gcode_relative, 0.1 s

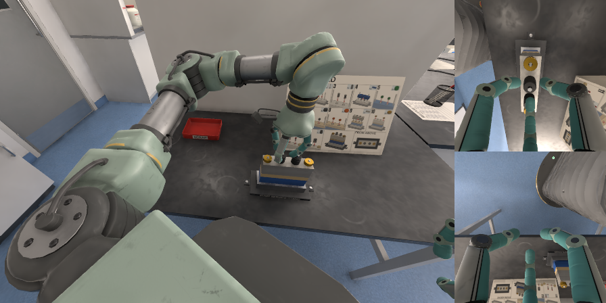R 327 -204 1032, 0 0 -100, 0 100 0, 41, tips 0 -29 146, 24 14 146, -24 14 146. L 448 115 989, 0 0 -100, 47 88 0, 37, tips 0 27 147, 23 -13 146, -23 -13 146. Base. Head 37 46. Camera 90 48 1332, 55 42 -72, 60 -80 0

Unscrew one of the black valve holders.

T1 G91 G1 X0.0 Y0.0 Z0.0 A0.0 B0.0 C0.0 S40.8
T2 G91 G1 X0.0 Y0.0 Z0.0 A0.1 B0.1 C-11.5 S37.1
